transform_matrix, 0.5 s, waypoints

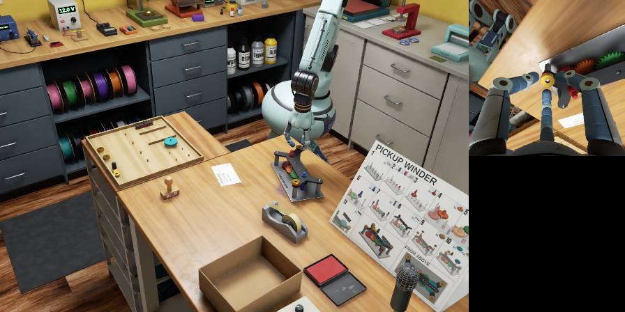R 53 -412 891, 0 2 -100, -21 -98 -2, 30, tips 0 -23 147, 20 12 147, -20 11 146. Base. Camera 539 -1807 1824, -40 73 -56, 88 48 1
matrix: 0.978 -0.211 0.003 0.053 -0.211 -0.977 0.021 -0.412 -0.001 -0.022 -1.000 0.891; gripper: 0.030; thumb: 0.000 -0.023 0.147; index: 0.020 0.012 0.147; middle: -0.020 0.011 0.146
base: 0.000 0.000 0.000

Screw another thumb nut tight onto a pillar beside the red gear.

matrix: 0.692 0.722 -0.001 0.053 0.722 -0.692 0.023 -0.412 0.015 -0.016 -1.000 0.891; middle: -0.020 0.012 0.147
